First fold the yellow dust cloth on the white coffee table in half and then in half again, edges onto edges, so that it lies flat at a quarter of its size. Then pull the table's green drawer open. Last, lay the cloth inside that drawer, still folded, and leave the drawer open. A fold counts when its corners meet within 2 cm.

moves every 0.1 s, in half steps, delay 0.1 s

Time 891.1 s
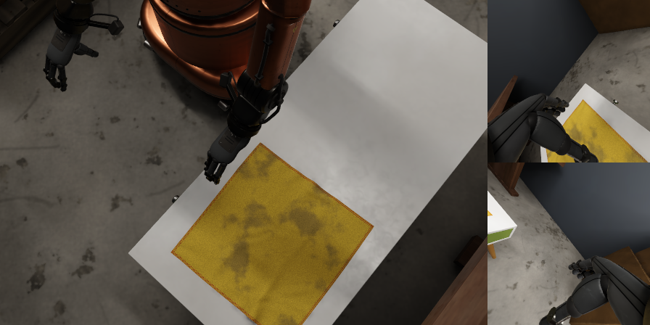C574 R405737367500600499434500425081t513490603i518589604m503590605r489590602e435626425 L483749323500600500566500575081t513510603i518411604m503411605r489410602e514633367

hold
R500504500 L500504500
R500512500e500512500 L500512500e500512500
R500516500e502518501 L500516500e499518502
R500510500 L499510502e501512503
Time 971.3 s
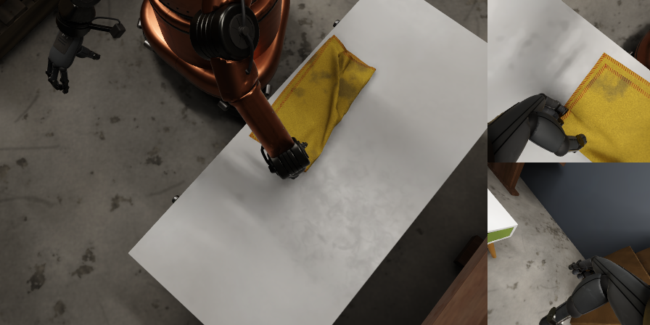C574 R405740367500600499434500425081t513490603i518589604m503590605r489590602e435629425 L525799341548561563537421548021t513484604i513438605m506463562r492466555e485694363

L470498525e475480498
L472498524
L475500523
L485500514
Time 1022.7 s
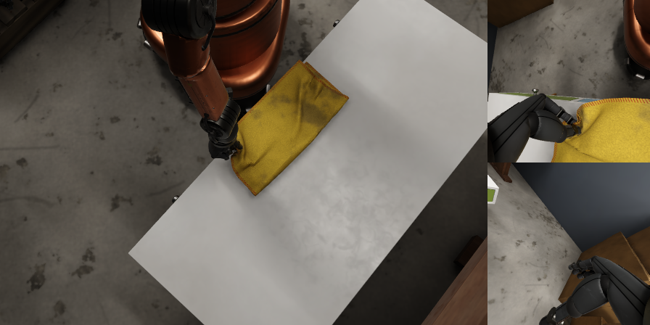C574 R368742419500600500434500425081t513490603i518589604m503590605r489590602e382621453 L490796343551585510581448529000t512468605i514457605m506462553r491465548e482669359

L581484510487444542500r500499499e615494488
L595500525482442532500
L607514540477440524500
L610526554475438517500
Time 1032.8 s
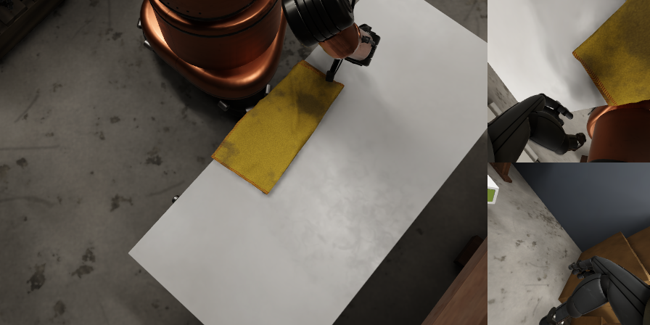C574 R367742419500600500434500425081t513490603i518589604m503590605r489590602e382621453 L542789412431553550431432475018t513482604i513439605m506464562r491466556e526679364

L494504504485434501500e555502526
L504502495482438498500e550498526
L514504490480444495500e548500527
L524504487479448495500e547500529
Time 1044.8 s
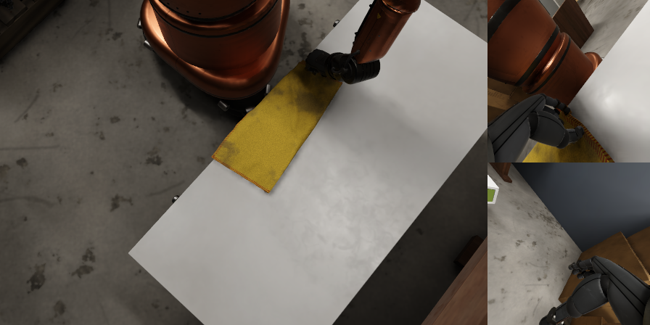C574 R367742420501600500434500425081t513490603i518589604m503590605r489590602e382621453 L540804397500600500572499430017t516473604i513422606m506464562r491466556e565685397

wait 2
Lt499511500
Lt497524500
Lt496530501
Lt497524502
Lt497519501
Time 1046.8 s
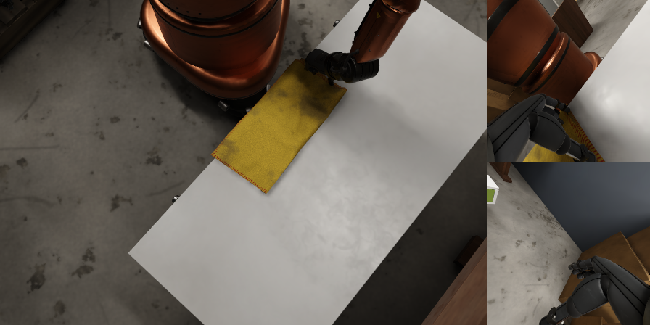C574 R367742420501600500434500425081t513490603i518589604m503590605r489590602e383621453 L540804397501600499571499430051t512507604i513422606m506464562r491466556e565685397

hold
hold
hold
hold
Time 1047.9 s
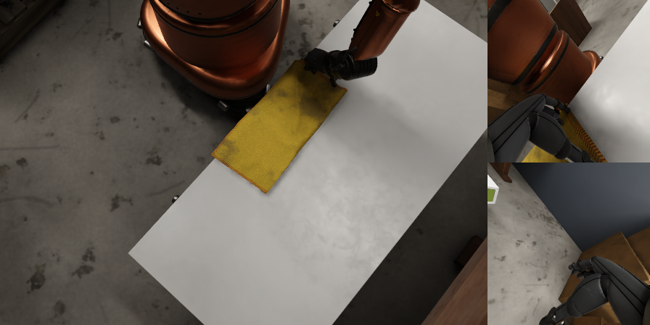C574 R367742420501600500434500425081t513490603i518589604m503590605r489590602e383621453 L540803398504600496571494430060t510516601i514422606m506464562r491466556e565682396

hold
hold
Lt501490503
Lt504478504
Lt504470504
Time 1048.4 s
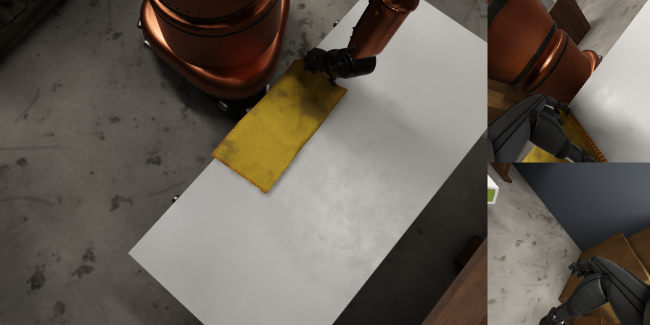C574 R367742420501600500434500425081t513490603i518589604m503590605r489590602e382621453 L540803398504600496571494430055t511511603i514423606m506464562r491466556e565682396

Lt504468501
hold
hold
hold
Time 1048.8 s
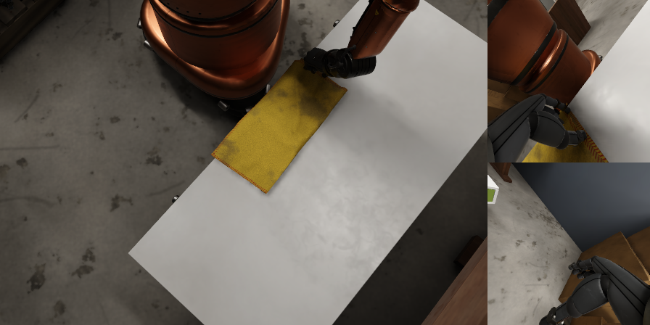C574 R367742420501600500434500425081t513490603i518589604m503590605r489590602e382621453 L540803398504600496571494430020t516476605i514423606m506464562r491466556e565682396

hold
hold
hold
L501512496501496503500
L503514497506496506500
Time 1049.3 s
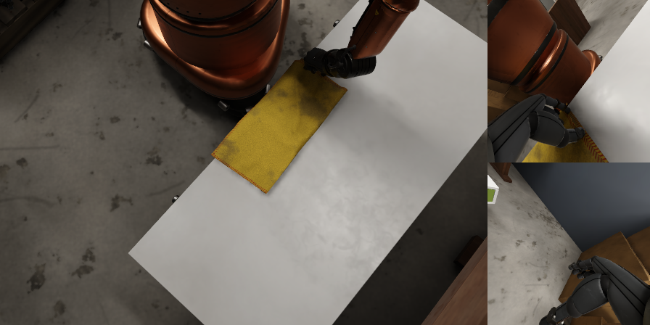C574 R367742420501600500434500425081t513490603i518589604m503590605r489590602e382621453 L540803398504600496572495430019t516474605i514423606m506464562r491466556e565682396

L501512498502496505500
L498512499500498500500
hold
hold
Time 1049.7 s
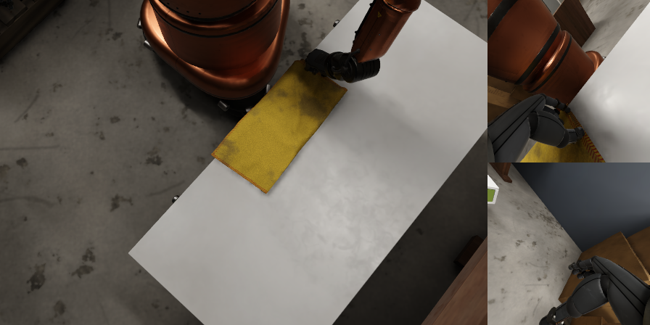C574 R367742420501600500434500425081t513490603i518589604m503590605r489590602e382621453 L540804397501600499573499432018t515474605i514422606m506464562r491466556e566685397

Lt500508500
Lt498521500
Lt497530500
hold
hold
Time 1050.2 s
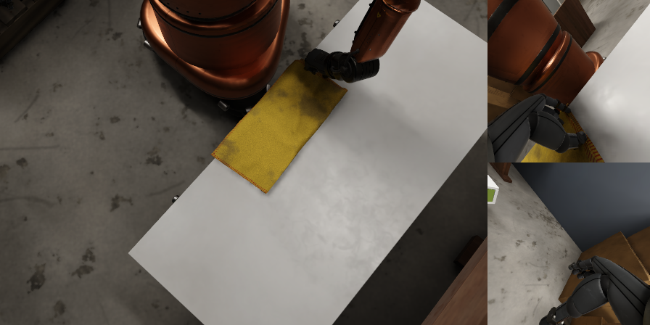C574 R367742420501600500434500425081t513490603i518589604m503590605r489590602e382621453 L540804398501600500573499432028t514485605i513424606m506464562r491466556e566685398

L504512495
hold
hold
hold
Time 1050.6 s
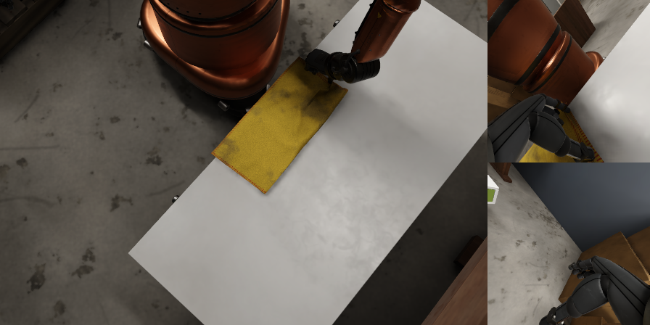C574 R367742420501600500434500425081t513490603i518589604m503590605r489590602e383621453 L540804398501600500573500432046t512502605i513423606m506464562r491466556e566685398

hold
L512510491498502499500
L522510485
L532508482498504499500
L535508480500506500500
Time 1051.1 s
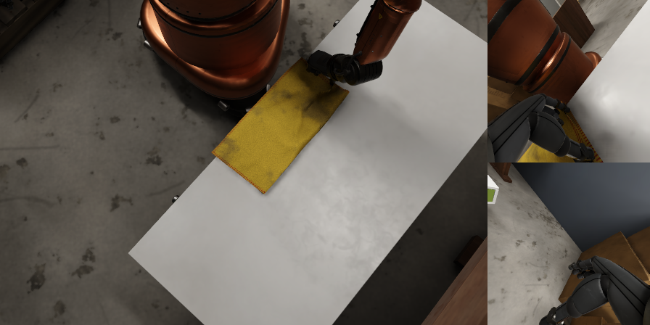C574 R367742420501600500434500425081t513490603i518589604m503590605r489590602e382621453 L542804396500600500572500431046t512501605i513421606m506464562r491466556e566685398

L532508482500504500500
L527508484500504500500
L519508490
hold
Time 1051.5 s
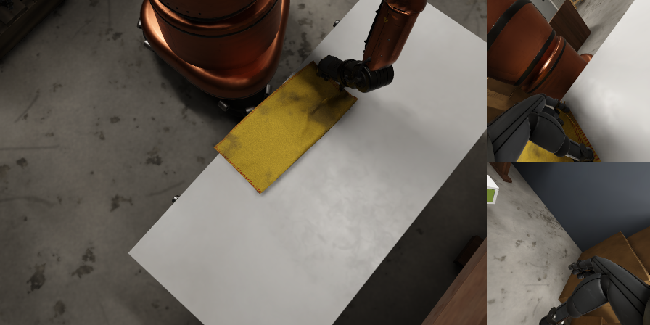C574 R367742420501600500434500425081t513490603i518589604m503590605r489590602e383621453 L548804393500600500570500428046t511501605i513422606m506464562r491466556e565687398

hold
hold
L503500499
L502492501
L499480504
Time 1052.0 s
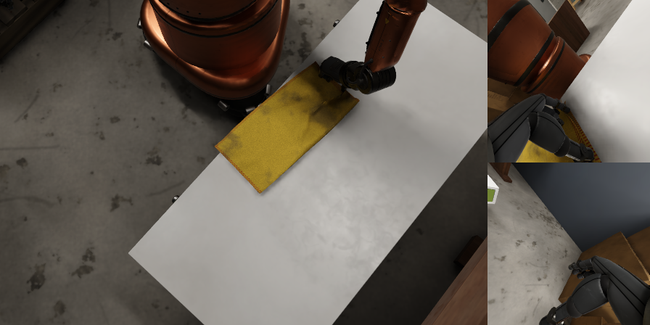C574 R367742419500600500434500425081t513490603i518589604m503590605r489590602e383621453 L549804392500600500569500428048t512503605i513423606m506464562r491466556e566686398

L494472504
L497480503
hold
L500500500
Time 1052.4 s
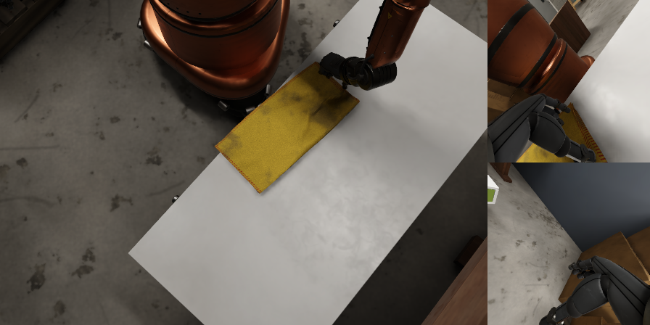C574 R367742419500600500434500425081t513490603i518589604m503590605r489590602e383621453 L549799393500600500570500428048t512504604i513423606m506464562r491466556e567682398

hold
L500498500498502499500t500494500i499502499
L506494500489518496500t500488500i499508499
L510488501478536490500t500488500i499509499
L512484502472548488500t500490500i500510500
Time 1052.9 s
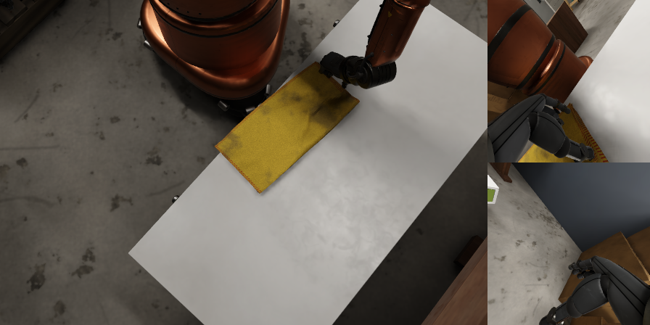C574 R367742419500600500434500425081t513490603i518589604m503590605r489590602e383621453 L550799392502600494562494422037t512496605i512429605m506464562r491466556e566678397

L515486501471552486500t500490500i500505500
L517488500469554485500t500501500
L515490499469552487500t501494499i501509499m500500499r500500498
L513492498474544491500t500497500i500502500m499500500r501500500
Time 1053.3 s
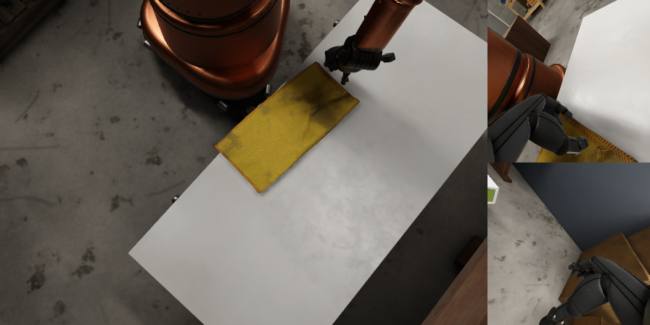C574 R367742419500600500434500425081t513490603i518589604m503590605r489590602e383621453 L553796392505595469526469408026t512489605i512436605m506464562r491466556e560668387

L509496499480534497500t500496500
L507498498482530498500m500500501r500500501e392518409
L515496495478536501500
L525496490473548505500
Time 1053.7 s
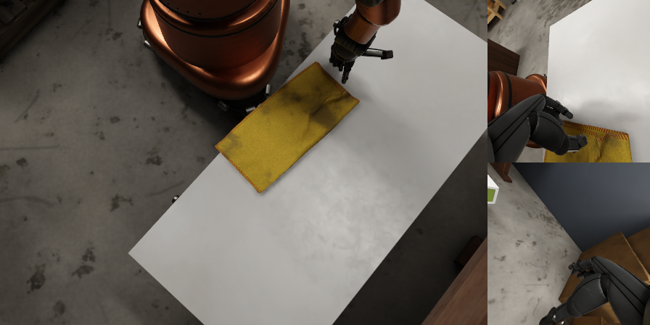C574 R367742419500600500434500425081t513490603i518589604m503590605r489590602e383621453 L554795392498590456503456410021t513485605i513438605m505464562r492466556e544668373

L526500492471554509500
L524504492471554511500
L524506492471554511500
L525506490471554511500
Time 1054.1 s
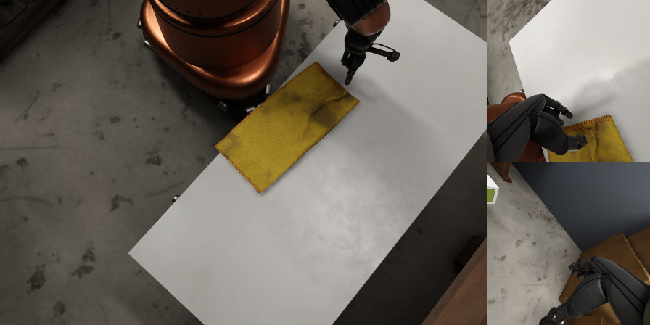C574 R367742419500600500434500425081t513490603i518589604m503590605r489590602e382621453 L559795389473578443475437426021t513484605i512437605m505464562r492466556e541674371

L520506490473550510500
L515506493478540509500
L513504494485528505500
L505502498493512502500
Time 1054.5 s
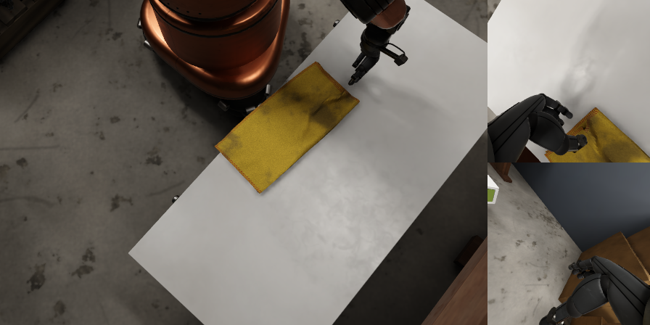C574 R367742419501600500434500425081t513490603i518589604m503590605r489590602e382621453 L562796387446563444458422454021t513484605i512437605m505464562r492466556e548681376

hold
L500500500
hold
L496504494502506501500
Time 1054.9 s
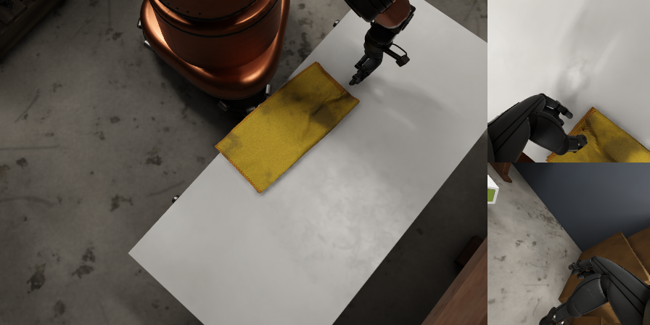C574 R367742419500600500434500425081t513490603i518589604m503590605r489590602e382621453 L563796386442560445456420459021t513484605i512437605m505464562r492466556e549682377

L487510483502516501500
L481514476500518500500
L476510479
L480506484
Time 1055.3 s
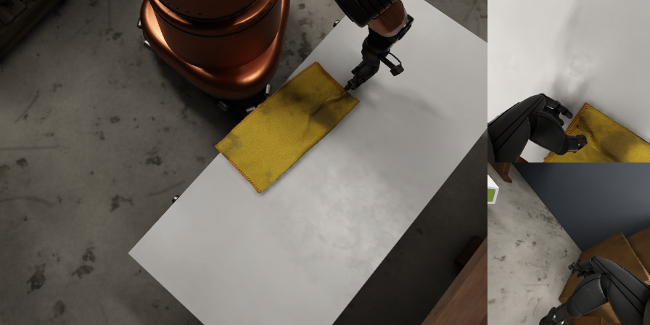C574 R367742419500600500434500425081t513490603i518589604m503590605r489590602e382621453 L559798383437560451452420463021t513484605i512437605m505464562r492466556e545683375

hold
hold
L502498501
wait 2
L494500494
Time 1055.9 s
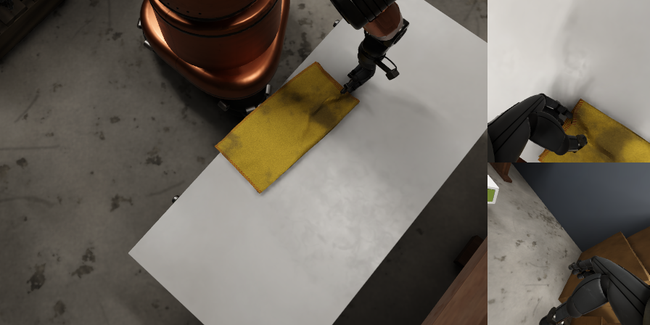C574 R367742419500600500434500425081t513490603i518589604m503590605r489590602e382621453 L558798382437561451452420463021t513484605i512437605m505464562r492466556e545683375

L485500488
L481498487
L480498484
L487498489
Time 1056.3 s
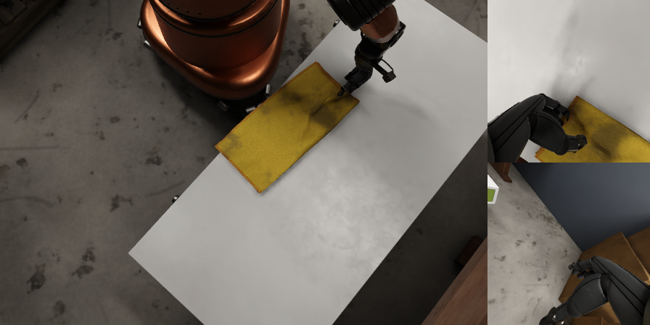C574 R367742419500600500434500425081t513490603i518589604m503590605r489590602e382621453 L555798380437561451452420463021t513484605i512437605m505464562r492466556e543682373

hold
hold
hold
L501502503t500494500i500505500
L503502503
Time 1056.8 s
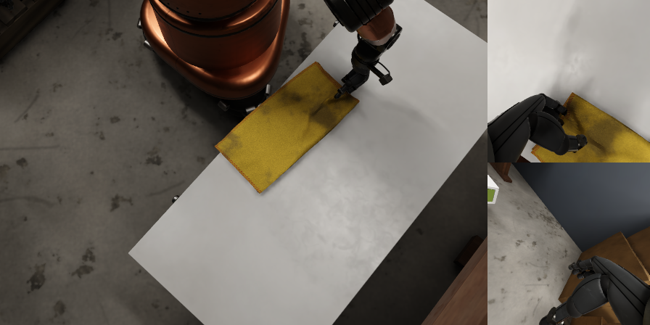C574 R367742419500600500434500425081t513490603i518589604m503590605r489590602e382621453 L554798378437561451452420463021t513484605i512437605m505464562r492466556e542682372

L505502504t500495500i500505500
L505502504t500495500i500505500
L503502503t500495500i500505500
L503502503i501505500
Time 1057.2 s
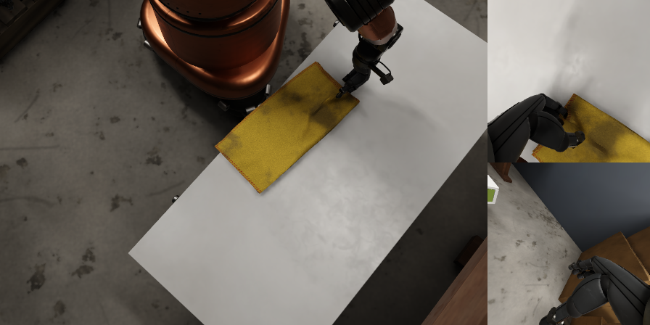C574 R367742419500600500434500425081t513490603i518589604m503590605r489590602e382621453 L554799379437561451452420463012t513478605i513443605m505464562r492466556e543682373

L503502503t500495500i501505500e496506499
L503500503t500495500i501505500
L503500503t500495500i500505500
L505502504t500495500i500505500
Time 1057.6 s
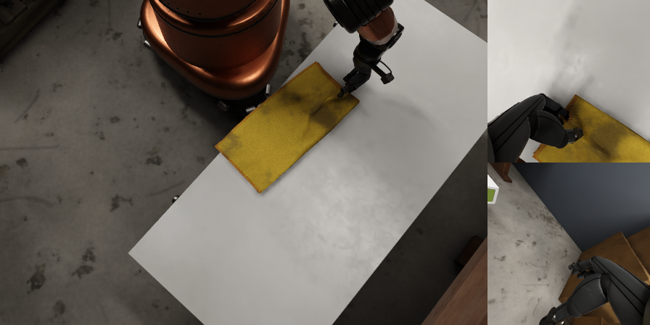C574 R367742419500600500434500425081t513490603i518589604m503590605r489590602e382621453 L555799379437561451452420463003t513472605i514449606m505464562r492466556e543684373

L505502504t499495500i500505500
Lt500495500i501506500
L504500501t500494500i501506499
L502500501t500494499i501507498
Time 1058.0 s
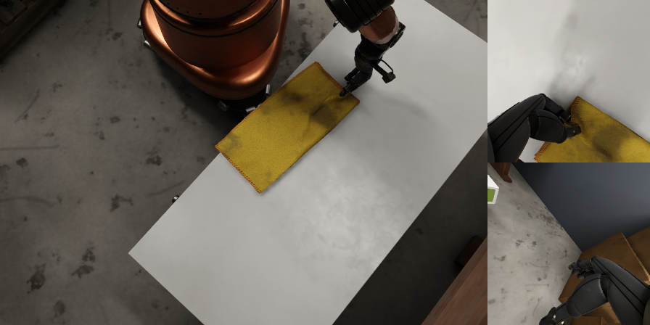C574 R367742419500600500434500425081t513490603i518589604m503590605r489590602e382621453 L556800380437561451452420463000t512467605i514455606m505464562r492466556e543684374

Lt500493499i500504499
Lt501489496i502511496m500500499r500500499
Lt502481492i503519492m500500497r500500497
Lt503476488i505524488
Lm500500497r500500497
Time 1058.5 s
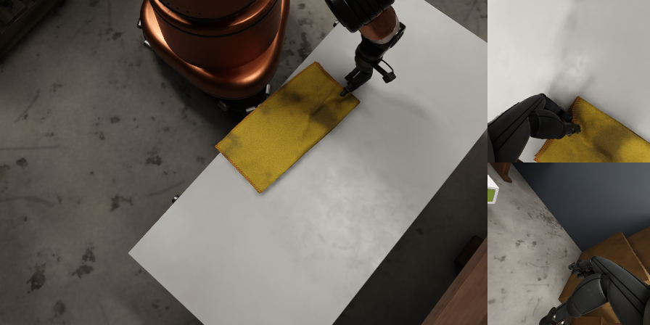C574 R367742419500600500434500425081t513490603i518589604m503590605r489590602e382621453 L556800380437561451452420463000t513465605i515456606m505464561r492466555e543684374

Lt504476489m500500497r500500498
Lr500500498
Lm500500497r500500498
Lr500500498
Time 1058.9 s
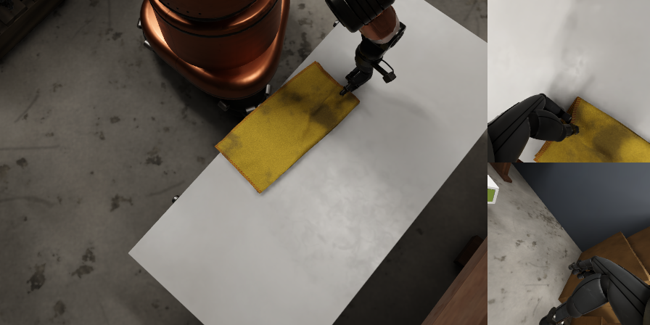C574 R367742419500600500434500425081t513490603i518589604m503590605r489590602e382621453 L556800380437561451452420463000t509465604i514458605m505464557r492466551e543684374

Lm500500497r500500498
L504496501r500499498
L512488502500496500500m500499498
L520484503500492500500r500499499
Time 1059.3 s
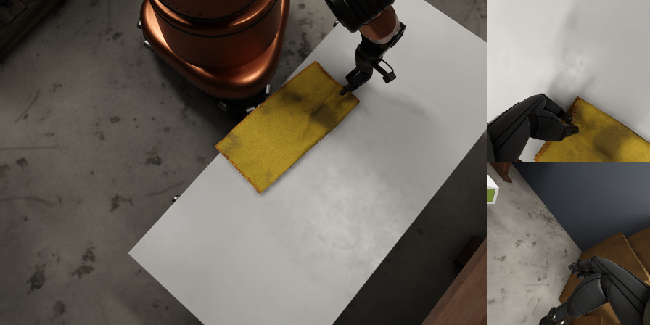C574 R367742419500600500434500425081t513490603i518589604m503590605r489590602e382621453 L557799380437561451452420463000t509465604i514458605m505463554r492466549e544683374

L525484502500492500500m500499499r500499499
L521494501500494500500
L512514496r500499499
L505528493
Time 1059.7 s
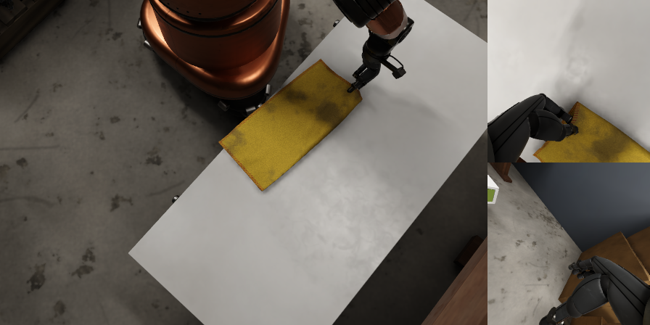C574 R367742419500600500434500425081t513490603i518589604m503590605r489590602e382621453 L561797381440561448454421460000t508464604i514458605m505462553r492465548e546682375

L502528494
L501520496
L501510498
hold
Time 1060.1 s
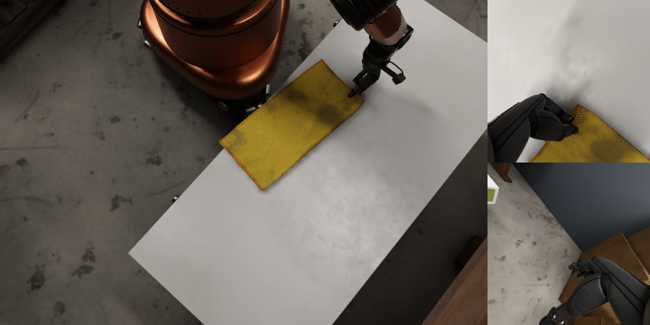C574 R367742419500600500434500425081t513490603i518589604m503590605r489590602e382621453 L562803379440561448454420460000t508464604i514458605m505462553r492464547e546687376

hold
hold
L502490501
L503484503t506484493i503515493m500500502r500500501
L505488504t505498498i500501498m500501506r500501504
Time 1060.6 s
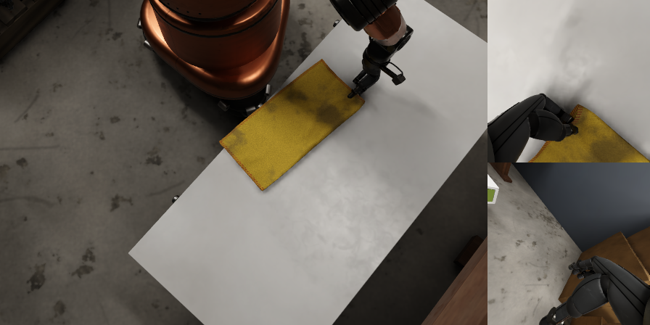C574 R367742419500600500434500425081t513490603i518589604m503590605r489590602e382621453 L562802379440561448454420460000t508464604i514459605m505462553r492464547e546686376

L507494505t505509500i499490500r500502508
L511498510t505510500i499487500m500500505
L517498517t505510501i498487501m500500502
L524498521t501505501i499494501m500500502
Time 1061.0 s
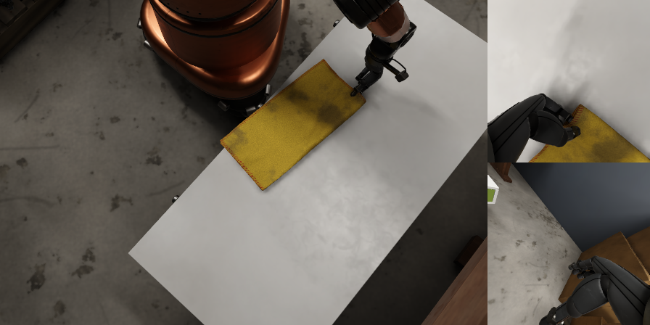C574 R367742419500600500434500425081t513490603i518589604m503590605r489590602e382621453 L564801381440561448454421460001t512471604i514451605m505463559r492466554e547686377

L527494526t500501500i500499500m500500502
L517486536
L504478542
L486474550m500500501e508484503
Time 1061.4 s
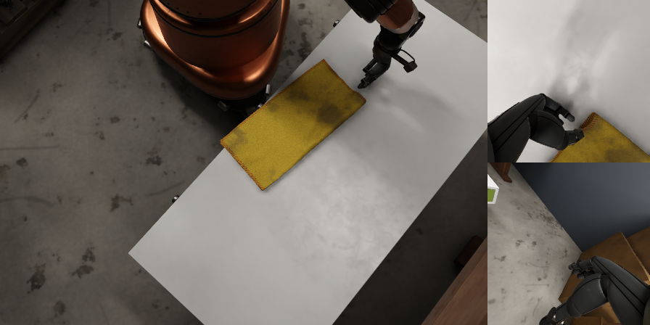C574 R367742419500600500434500425081t513490603i518589604m503590605r489590602e382621453 L568799387440561448454420460008t513475604i513446605m506463561r492466555e551686380

L471474551
L479482531
L492494510
hold
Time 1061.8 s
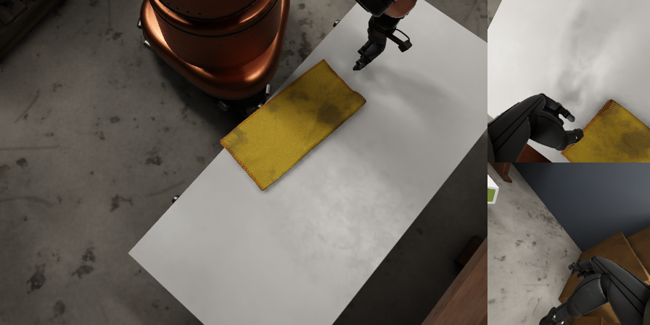C574 R367742419500600500434500425081t513490603i518589604m503590605r489590602e382621453 L564794396440561448454420460008t513475604i513446605m506463562r492466555e552682380

hold
L494470494t500508500i500493500
L488446487t500516500i500484500
L491460488
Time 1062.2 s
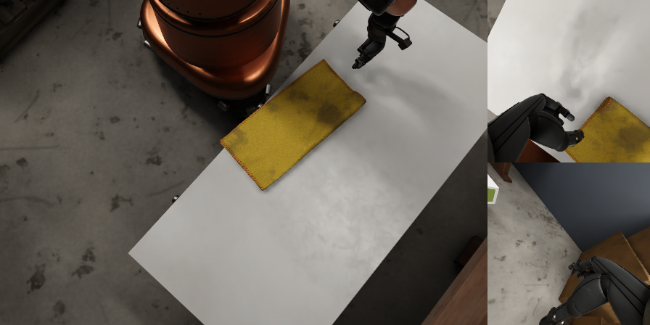C574 R367742419500600500434500425081t513490603i518589604m503590605r489590602e382621453 L563788395440561448454420460018t513482604i513439605m506463562r492466555e551676378

L497486497
hold
hold
hold
L497502501
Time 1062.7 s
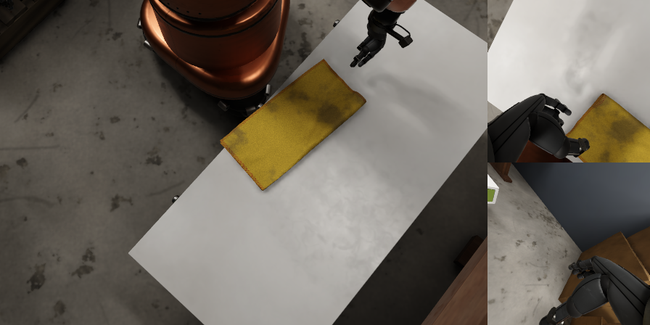C574 R367742419500600500434500425081t513490603i518589604m503590605r489590602e382621453 L563786394440561448454420460031t513490604i513430605m506463562r492466555e551675378

L493502502502504501500
L487502502505508504500
L478504503506510506500
L471506505510514508500
